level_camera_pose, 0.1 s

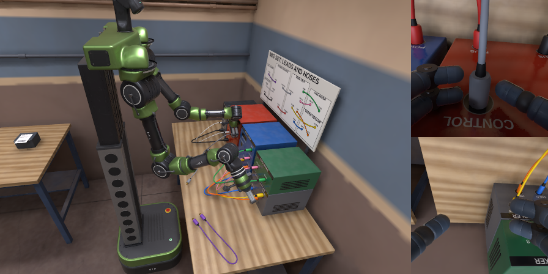R 217 750 652, 34 93 14, -38 0 92, 59, tips 0 -39 137, 12 38 138, -12 37 138. L 238 869 1315, 11 99 3, -19 -1 98, 29, tips 0 24 129, 12 -23 131, -12 -23 131. Base. Camera 1061, 2 56 83, 100 -4 0
R554688413534593514462500592059t500500500i500500500m500500500 L560717579511599503481499598029t500500500i500500500m500500500 B500500500

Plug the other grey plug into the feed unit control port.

R554687413534593515462500592059t500500499m500500499 L559714578513599503481500598029i500499500
